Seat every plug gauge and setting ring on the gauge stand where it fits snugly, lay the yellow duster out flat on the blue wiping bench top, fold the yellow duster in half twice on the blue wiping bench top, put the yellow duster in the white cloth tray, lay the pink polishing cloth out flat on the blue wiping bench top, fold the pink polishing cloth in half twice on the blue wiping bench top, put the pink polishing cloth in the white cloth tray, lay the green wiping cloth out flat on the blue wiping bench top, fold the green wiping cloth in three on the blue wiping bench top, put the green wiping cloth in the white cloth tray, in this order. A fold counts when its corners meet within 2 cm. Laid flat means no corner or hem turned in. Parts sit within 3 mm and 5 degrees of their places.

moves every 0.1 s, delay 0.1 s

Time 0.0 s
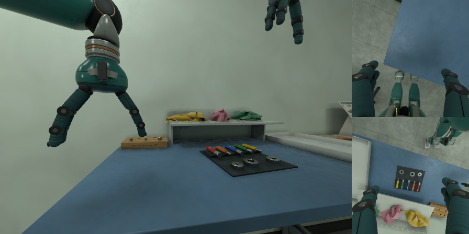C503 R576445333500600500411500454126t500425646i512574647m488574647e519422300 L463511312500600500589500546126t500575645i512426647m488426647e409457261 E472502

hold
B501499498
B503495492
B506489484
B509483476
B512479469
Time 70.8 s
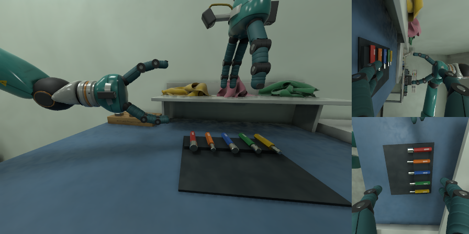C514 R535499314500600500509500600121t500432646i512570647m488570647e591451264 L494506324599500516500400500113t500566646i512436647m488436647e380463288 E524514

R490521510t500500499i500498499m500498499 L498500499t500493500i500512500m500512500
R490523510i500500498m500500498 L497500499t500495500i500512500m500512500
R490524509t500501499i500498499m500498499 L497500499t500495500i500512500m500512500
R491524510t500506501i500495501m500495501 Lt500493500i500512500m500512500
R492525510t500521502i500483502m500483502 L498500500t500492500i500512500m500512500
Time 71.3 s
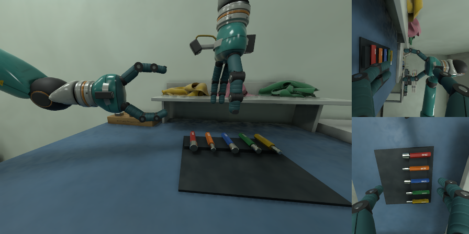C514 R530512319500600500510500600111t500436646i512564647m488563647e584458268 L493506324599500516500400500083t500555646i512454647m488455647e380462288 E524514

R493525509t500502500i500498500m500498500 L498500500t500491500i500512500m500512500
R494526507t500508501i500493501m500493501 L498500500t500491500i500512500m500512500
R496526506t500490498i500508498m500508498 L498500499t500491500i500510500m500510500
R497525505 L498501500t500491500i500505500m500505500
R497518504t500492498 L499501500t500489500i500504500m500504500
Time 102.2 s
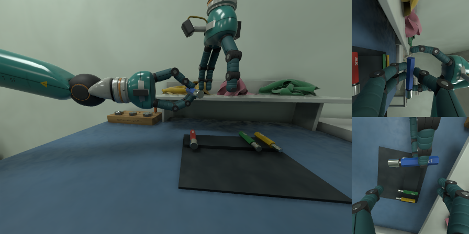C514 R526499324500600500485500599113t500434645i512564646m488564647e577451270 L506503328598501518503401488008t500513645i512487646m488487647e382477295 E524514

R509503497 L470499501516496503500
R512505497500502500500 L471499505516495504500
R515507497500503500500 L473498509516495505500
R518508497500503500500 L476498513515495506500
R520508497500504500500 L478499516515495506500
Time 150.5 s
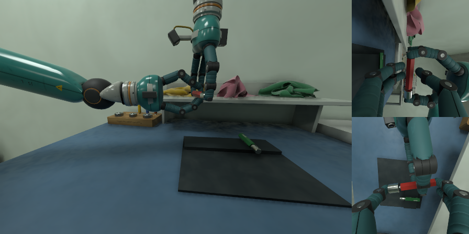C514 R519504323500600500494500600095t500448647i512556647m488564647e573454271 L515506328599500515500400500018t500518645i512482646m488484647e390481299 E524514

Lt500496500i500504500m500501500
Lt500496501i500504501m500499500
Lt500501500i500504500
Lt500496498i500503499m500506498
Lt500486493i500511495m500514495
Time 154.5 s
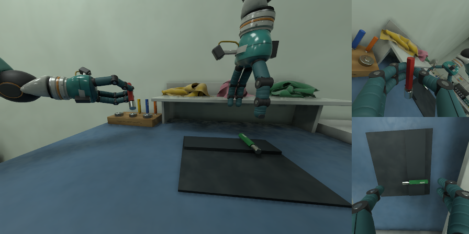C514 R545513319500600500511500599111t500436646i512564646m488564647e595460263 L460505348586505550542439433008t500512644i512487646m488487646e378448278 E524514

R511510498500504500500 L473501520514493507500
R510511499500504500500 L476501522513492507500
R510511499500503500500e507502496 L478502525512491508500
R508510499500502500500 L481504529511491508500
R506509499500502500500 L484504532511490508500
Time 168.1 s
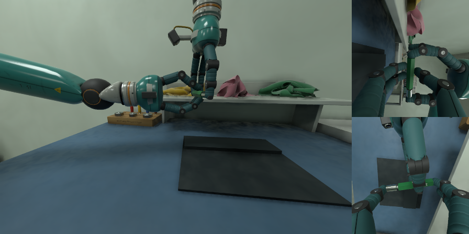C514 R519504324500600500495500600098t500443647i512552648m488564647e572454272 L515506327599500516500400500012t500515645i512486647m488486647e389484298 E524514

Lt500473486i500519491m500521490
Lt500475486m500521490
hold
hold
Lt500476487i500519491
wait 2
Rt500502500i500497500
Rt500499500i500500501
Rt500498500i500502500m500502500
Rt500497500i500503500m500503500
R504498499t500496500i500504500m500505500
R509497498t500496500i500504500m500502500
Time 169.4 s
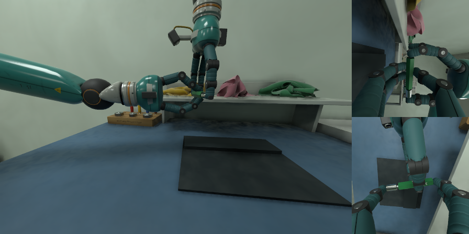C514 R519504324500600500495500600104t500440646i512555648m488567647e572454272 L515506328599500516500400500008t500512645i512486646m488486646e389484298 E524514

R514495497t500496499i500508499m500499500
R517493498m500495500
R515494498t500498499m500496500
R512496499i500503500
Ri500502500
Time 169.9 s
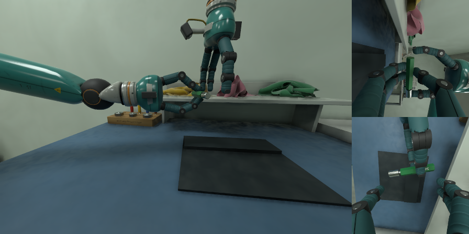C514 R527501323500600500495500600110t500436645i512563647m488564647e578453270 L515506327599500516500400500008t500512645i512486646m488486646e389484298 E524514

Rt500499500
R500500500
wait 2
R500499501 L496500499502499500500
R501497501 L490499498505498501500
R501494500 L480499497509498502500
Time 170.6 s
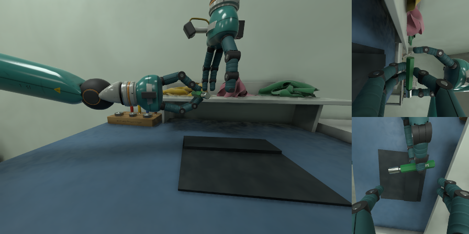C514 R527500323500600500495500600112t500435645i512564647m488564647e578452270 L514506327599500517500400498008t500512645i512486646m488486646e387484296 E524514

R501491500 L472499496512497502500
R502490500501501500500 L466498497514496503500
R502490501 L462497500515495504500
R501490502502502500500 L462496506515494505500
R500491502502503501500 L463498512515494506500
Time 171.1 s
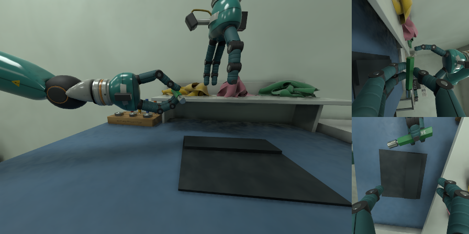C514 R528496323500600501496499600112t500435645i512564647m488564647e579450269 L497505326597501524508404474008t500512645i512486646m488486646e378468286 E524514

R500492503502504501500 L465500515515494506500
R499492504502504501500 L465502517514493506500
R499492504503504501500 L463502519514493507500
R499492504503504501500 L463500520514493507500
R499491504503504501500 L464499520514493507500
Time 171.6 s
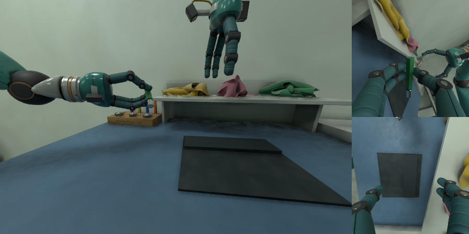C514 R528491325498600505503495600112t500435645i512564647m488564647e579447268 L477505335593505536524416452008t500512645i512486646m488486646e378451280 E524514

R499490504503505502500 L466499520514493506500
R499490504503505502500 L465499520514493506500
R498491503503504501500 L464500520514492507500
R498491503503504501500 L463499520514492507500
R498491504503504501500 L463499521514493507500
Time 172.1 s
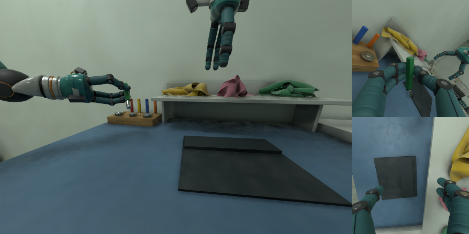C514 R527487327496599511511490599112t500435645i512564647m488564647e579445268 L459505345587506549540433438008t500512645i512486646m488486646e380444278 E524514

R498491505503505502500 L464500523513493507500
R497492506504505502500 L465501523513492507500
R497491508504505503500 L468502525513491507500i500520490
R496491510504506503500 L474503526512491507500
R494490513505507505500 L478503529511490508500
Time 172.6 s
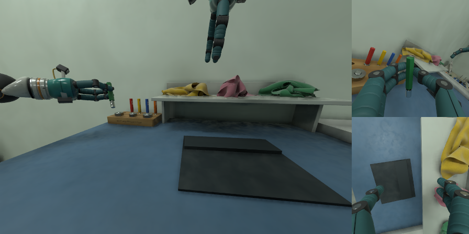C514 R525481331493598518521484596112t500435645i512564647m488564647e578443267 L439505359578503563558458430008t500512645i512487646m488486646e379445278 E524514

R492490516506507506500 L483503531510489508500
R490489520507507507500 L488503534510488508500
R489489523507508508500 L492504536509487508500
R488490525508509508500 L496505539507487508500
R488491527508509509500 L498507540506486508500
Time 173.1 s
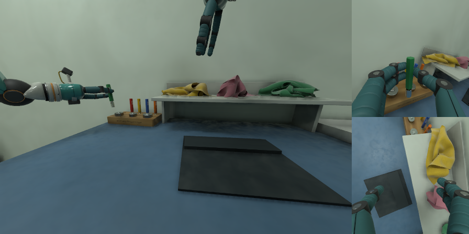C514 R521476340486595529535478591112t500435645i512564647m488564647e575443268 L431506375564501577575479437008t500512645i512487646m488486646e377453280 E524514

R487491526508508509500 L500508538506487508500
R488491523507507508500 L501510534506488508500e504530514
R491493517505506507500 L501511527504491506500
R494495512503505505500 L502512520502495504500
R495495506502503504500 L503509514502497503500
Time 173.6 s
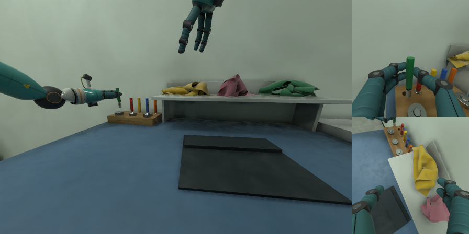C514 R514470354477588542552474581112t500435645i512564647m488564647e567442270 L430510396547501588588496453008t500512645i512487646m488487646e377467288 E524514

R496499503501501503500 L504510509501498503500
R498500503501501502500 L504508507
R499499502501501501500 L505507506
R499499501 L503505503500500501500
hold
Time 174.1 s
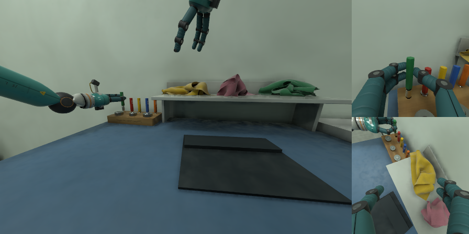C514 R511468356475585546556475579112t500435645i512564647m488564647e566442271 L432515402545501589589500455008t500512645i512487646m488487646e379476292 E524514

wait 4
Lt500477488
L500500501
L501501502
L502501502
L501502502
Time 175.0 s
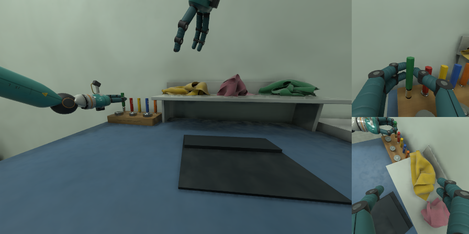C514 R511468356475585546556475579112t500435645i512564647m488564647e565442271 L432515402545501589589501455008t500512645i512487646m488487646e379476292 E524514

L500502502
L499503501
hold
L500502500
L500502500
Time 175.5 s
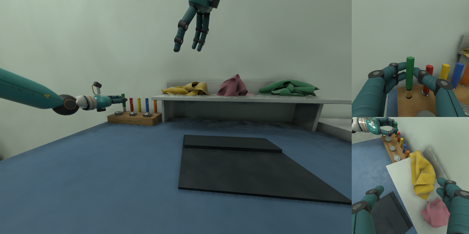C514 R511468356475585546556475579112t500435645i512564647m488564647e565442271 L432517403545501589589501455008t500512645i512487646m488487646e379477292 E524514

L500503500
hold
hold
L500500500
hold
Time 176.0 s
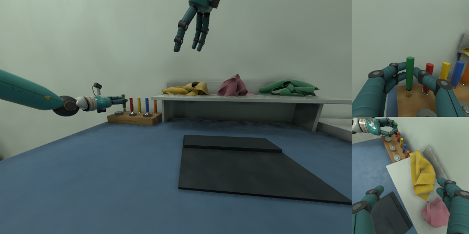C514 R511468356475585546556475579112t500435645i512564647m488564647e565442271 L432518403545501589589501455008t500512645i512487646m488487646e379478292 E524514

hold
L500502500
L500503500
L500505500
L500507500
L500507500
L500506500
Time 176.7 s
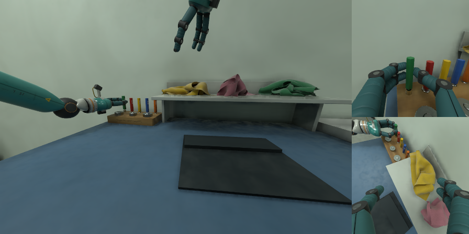C514 R511468356475585546556475579112t500435645i512564647m488564647e565442271 L432520403545501589589501455008t500512645i512487646m488487646e380480293 E524514

L500505500
L500505501
hold
L500502500
hold
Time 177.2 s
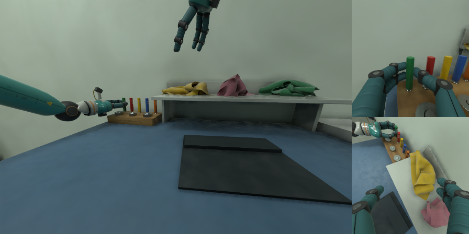C514 R511468356475585546556474579112t500435645i512564647m488564647e565442271 L432522403545501589589501455008t500512645i512487646m488487646e380481293 E524514

hold
L500501500t500488495i500511496m500511496
Lt500499500i500501500m500501500
Lt500501500i500499500m500499500
R500500500 Lt500502500i500497500m500497500
Lt500503499i500497499m500496499
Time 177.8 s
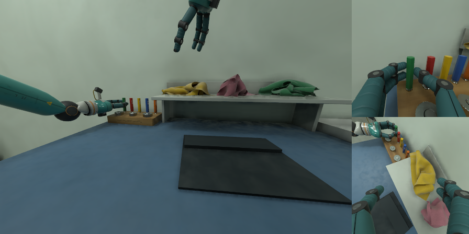C514 R511468356475585546556475579112t500435645i512564647m488564647e566442271 L432522403545501589589501455013t500515646i512484646m488485647e380481293 E524514

Lt500509500i500492500m500492500
Lt500509500
Li500495500
Li500498500m500498500
hold
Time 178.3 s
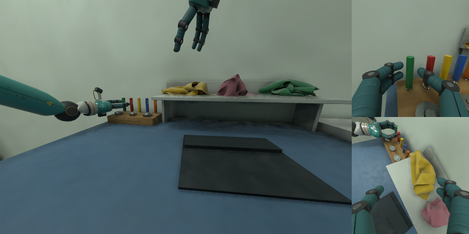C514 R511468356475585546556475579112t500435645i512564647m488564647e566442271 L432522403545501589589501455030t500524645i512477646m488477647e380481293 E524514

R501500500500500501500t500505500i500497500m500496500 L499499500
R502501500499503501500t500513500i500489500m500488500 L498497497
R505501499498506502500 L496496493
R509500497497509503500t500508500i500489500m500489500 L493494486
R514500495495513504500t500504500i500489500m500488500e509494496 L490492480
R516501494495516505500t500504500i500489500m500488500 L490492479
